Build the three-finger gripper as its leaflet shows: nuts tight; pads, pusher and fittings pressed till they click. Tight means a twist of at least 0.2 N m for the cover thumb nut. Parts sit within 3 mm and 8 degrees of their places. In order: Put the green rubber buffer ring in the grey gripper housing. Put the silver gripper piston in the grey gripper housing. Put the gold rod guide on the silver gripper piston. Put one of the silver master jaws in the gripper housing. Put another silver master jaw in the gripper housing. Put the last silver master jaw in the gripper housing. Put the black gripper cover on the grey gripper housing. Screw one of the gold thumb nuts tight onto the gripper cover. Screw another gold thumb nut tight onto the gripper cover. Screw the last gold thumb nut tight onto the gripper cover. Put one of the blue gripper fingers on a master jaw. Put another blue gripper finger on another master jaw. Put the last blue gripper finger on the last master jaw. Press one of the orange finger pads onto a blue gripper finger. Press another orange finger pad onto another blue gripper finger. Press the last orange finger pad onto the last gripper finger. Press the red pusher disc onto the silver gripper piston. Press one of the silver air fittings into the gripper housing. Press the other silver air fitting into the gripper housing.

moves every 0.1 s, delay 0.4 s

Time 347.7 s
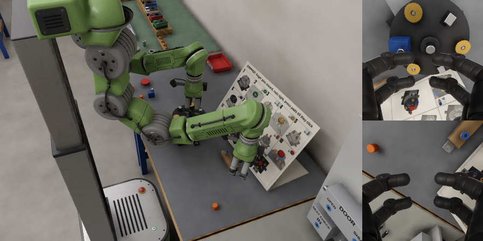C544 R550720421500600500548500588029t518477630i518523631m482523631r482477630e479684434 L510718493500600500515500599021t518518630i518482631m482482630r482517630e441677523

L509508553501495499500
L509508553501495500500
L510508554501494500500
L510510553501494500500
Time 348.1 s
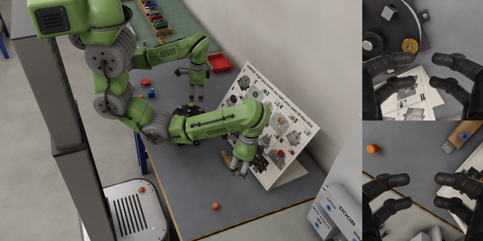C544 R550720421500600500548500587029t518477630i518523631m482523631r482477630e479685434 L514721518500600499505501600021t518518630i518482631m482482630r482517630e440679529

L509510548501495499500
L507509541501496499500
L506506530501497499500
L504503519501498499500
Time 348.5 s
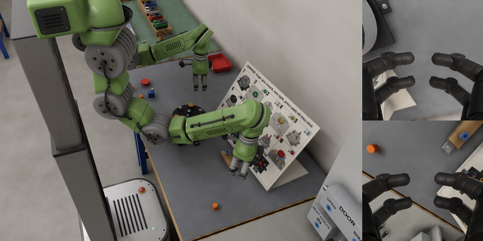C544 R550720421500600500548500587029t518477630i518523631m482523631r482477630e479685434 L518725540499600499497501600021t518518630i518482631m482482630r482517630e443680534

L502500509
hold
L499499500
hold
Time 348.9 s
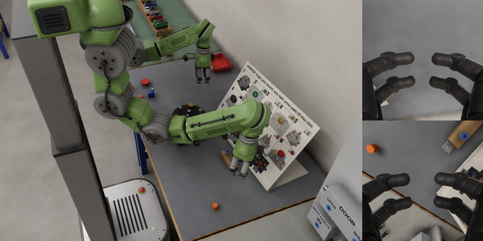C544 R550720421500600500548500587029t518477630i518523631m482523631r482477630e479685434 L521729557500600499491501600021t518518630i518482631m482482630r482517630e448680539

L499500500500499500500
hold
L499499500500500500500 B498498502
B493492507
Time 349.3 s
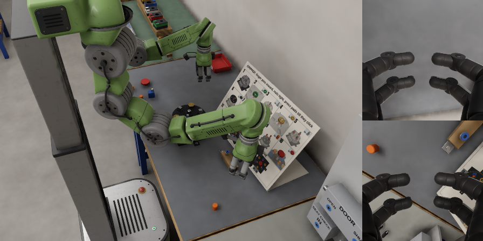C544 R550720421500600500548500587029t518477630i518523631m482523631r482477630e479685434 L522729560500600500490500600021t518518630i518482631m482482630r482517630e448680540

B485484514
B477475521
L497497495 B470468528
B464461534
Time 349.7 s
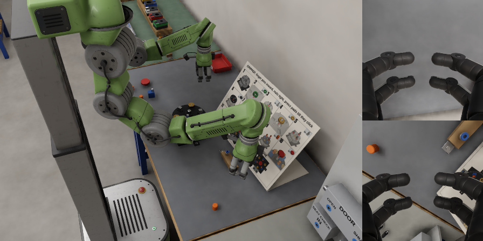C544 R550720421500600500548500588029t518477630i518523631m482523631r482477630e479685434 L522729560500600500489500599021t518518630i518482631m482482630r482517630e448680540

B460455538
B456451542
B455449544
B454449545
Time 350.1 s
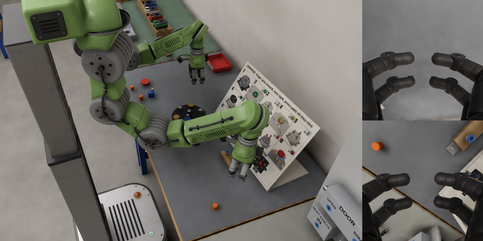C544 R548720418500600499543500590029t518477630i518523631m482523631r482478630e476685426 L512729555500600500484501599021t518518630i518482631m482482630r482517630e439680530

B455449543
B457452541
B461456538
B466462533
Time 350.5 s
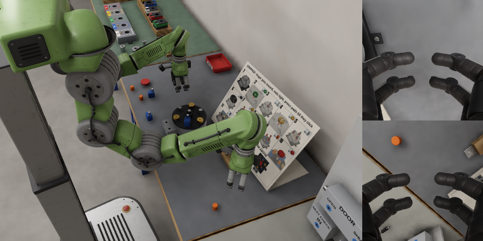C544 R545720408500600500532500595029t518477630i518523631m482523631r482478630e473685409 L493729540500600500473500596021t518518630i518482631m482482630r482517630e424680508

B471469527
B478477521
B486485514
hold
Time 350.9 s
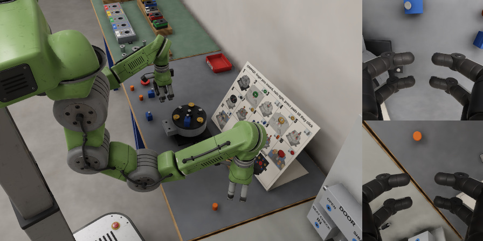C544 R543720399500600500521500598029t518477630i518523631m482523631r482478630e472685391 L476729523500600500461500592021t518518630i518482631m482482630r482517630e412680483

hold
hold
hold
hold
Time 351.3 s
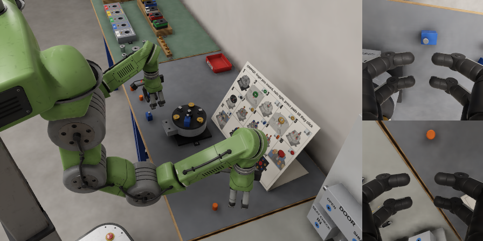C544 R542720394500600500514500599029t518477630i518523631m482523631r482478630e472685382 L468729513500600500455500590021t518518630i518482631m482482630r482517630e406680470

hold
hold
hold
hold
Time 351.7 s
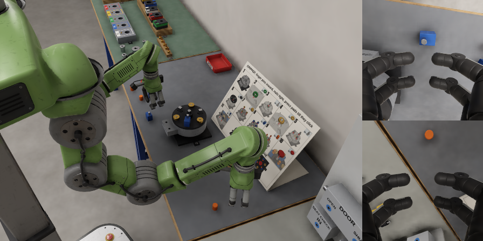C544 R543720395500600500514500599029t518477630i518523631m482523631r482478630e472685381 L468729515500600500455500589021t518518630i518482631m482482630r482517630e406680470

hold
R499501500 L499502500
R499507499e500508500 L498508499e500508500
R499513499e501515500 L498513499e501515500
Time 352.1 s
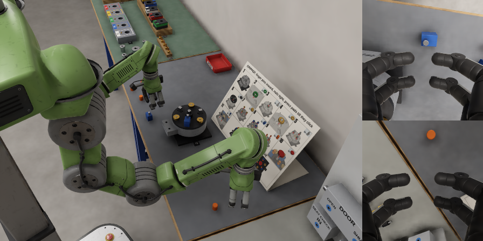C544 R542720394500600500514500599029t518477630i518523631m482523631r482478630e472685381 L468729514500600500455500589021t518518630i518482631m482482630r482517630e406680469

R499515499e501517500 L498515499e501517501
R499510500e501511500 L500510500e501511501
hold
hold
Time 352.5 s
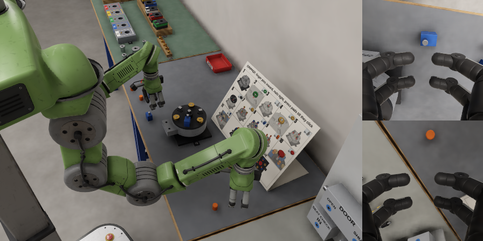C544 R543721394500600500514500599029t518477630i518523631m482523631r482478630e472686381 L468730514500600500455500589021t518518630i518482631m482482630r482517630e406681469

L498499500
hold
hold
L497504500500501500500t500501500i500499500m500499500r500502500
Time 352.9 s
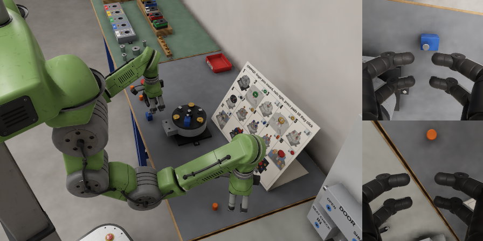C544 R543726394500600500514500599029t518477630i518523631m482523631r482478630e472691381 L468735514500600500455500589021t518518630i518482631m482482630r482517630e406686470

L495510500500503500500
R499499500 L495516500
L497517500m500499500
L499514500
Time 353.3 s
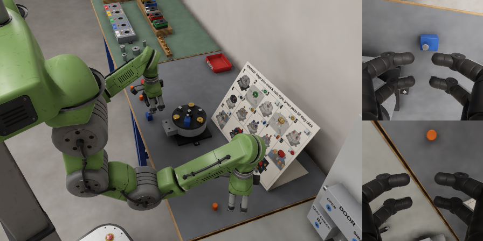C544 R542726394500600500514500599029t518477630i518523631m482523631r482478630e472691381 L468735514500600500455500589021t518518630i518482631m482482630r482517630e406686470

L499510500
L499505500
hold
hold
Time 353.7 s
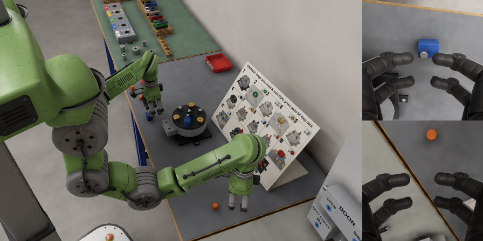C544 R543726394500600500514500599029t518477630i518523631m482523631r482478630e472691381 L466741514500600500458500591022t518519630i518481631m482481631r482519630e404688469

L499500499500501500500
hold
hold
L499499500
hold
